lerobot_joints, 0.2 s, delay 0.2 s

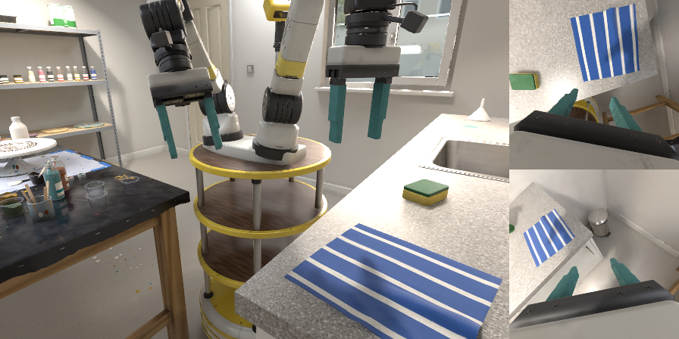R joints -24 40 22 80 -9 42 -12, 606 307 1084, 19 48 -86, 84 -53 -11, 72. L joints 44 15 1 86 -7 72 15, 438 543 1109, 0 -1 -100, 84 -54 0, 72. Camera 960 722 1224, -74 -58 -33, -61 79 -1
{"right_j1.pos": -24.2, "right_j2.pos": 39.6, "right_j3.pos": 22.1, "right_j4.pos": 79.6, "right_j5.pos": -9.0, "right_j6.pos": 41.7, "right_j7.pos": -12.2, "right_grip.pos": 65, "left_j1.pos": 44.0, "left_j2.pos": 15.5, "left_j3.pos": 0.5, "left_j4.pos": 86.2, "left_j5.pos": -6.9, "left_j6.pos": 72.3, "left_j7.pos": 15.5, "left_grip.pos": 65}

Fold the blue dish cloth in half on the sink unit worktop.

{"right_j1.pos": -25.7, "right_j2.pos": 54.1, "right_j3.pos": 30.9, "right_j4.pos": 68.4, "right_j5.pos": -11.2, "right_j6.pos": 35.1, "right_j7.pos": -29.3, "right_grip.pos": 44, "left_j1.pos": 43.8, "left_j2.pos": 17.9, "left_j3.pos": -3.5, "left_j4.pos": 91.1, "left_j5.pos": -5.5, "left_j6.pos": 64.5, "left_j7.pos": 31.2, "left_grip.pos": 44}
